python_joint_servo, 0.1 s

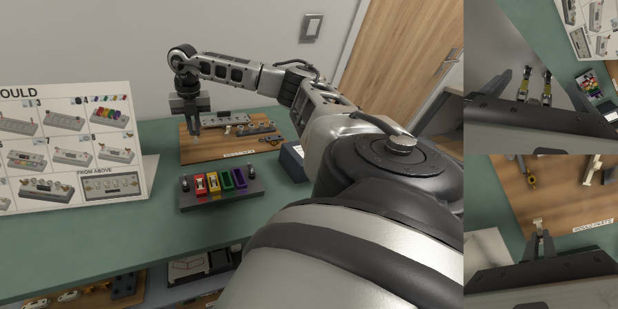R joints 84 62 -77 84 -94 98 63, 481 -393 92, 1 -1 -100, -67 -74 0, 11. L joints 129 14 -101 75 -53 99 -120, 434 41 305, 0 0 -100, 0 -100 0, 110. Torso joints 379. Base. Head -53 40. Camera 91 -68 402, 46 -62 -64, -80 -60 0
right.servo_j([1.473, 1.084, -1.338, 1.465, -1.642, 1.704, 1.108])
right.gripper.move(0.011)
left.servo_j([2.259, 0.252, -1.771, 1.312, -0.924, 1.730, -2.095])
left.gripper.move(0.110)
torso.move(0.379)
base.move(0.000, 0.000, 0.000)
head.move(-0.932, 0.694)

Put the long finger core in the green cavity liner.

right.servo_j([1.442, 1.208, -1.320, 1.713, -1.601, 1.702, 1.224])
right.gripper.move(0.000)
left.servo_j([2.260, 0.252, -1.771, 1.314, -0.925, 1.729, -2.095])
